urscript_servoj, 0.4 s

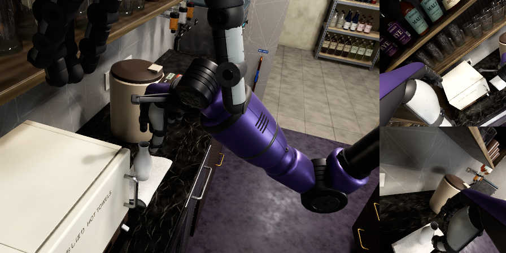R joints 15 10 -11 118 -28 -105 58, 712 -451 1109, 17 -5 -98, 51 -85 14, 64, tips 26 37 217, 41 127 219, 11 127 219, -17 70 116, -37 68 104. L joints 113 14 -81 117 -101 101 -80, 562 -36 1507, 0 0 -100, -100 0 0, 168, tips 26 18 216, 37 -182 218, 7 -183 219, -22 -184 213, -49 -181 180. Torso joints 740. Camera 442 299 1671, 17 -82 -54, -95 -28 12
servoj([0.2691, 0.1740, -0.1914, 2.0676, -0.4824, -1.8383, 1.0100]) # right
rq_move(158) # right
set_thumb([0.026, 0.037, 0.217]) # right
set_index([0.041, 0.127, 0.219]) # right
set_middle([0.011, 0.127, 0.219]) # right
set_ring([-0.017, 0.070, 0.116]) # right
set_little([-0.037, 0.068, 0.104]) # right
servoj([1.9701, 0.2480, -1.4108, 2.0385, -1.7577, 1.7674, -1.3905]) # left
rq_move(0) # left
set_thumb([0.026, 0.018, 0.216]) # left
set_index([0.037, -0.182, 0.218]) # left
set_middle([0.007, -0.183, 0.219]) # left
set_ring([-0.022, -0.184, 0.213]) # left
set_little([-0.049, -0.181, 0.180]) # left
set_torso([0.740])

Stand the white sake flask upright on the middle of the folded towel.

servoj([0.1441, 0.2526, -0.1051, 2.2829, -0.3386, -1.8458, 0.8771]) # right
set_thumb([0.026, 0.036, 0.217]) # right
set_ring([-0.017, 0.071, 0.116]) # right
servoj([1.9700, 0.2485, -1.4108, 2.0374, -1.7576, 1.7671, -1.3919]) # left
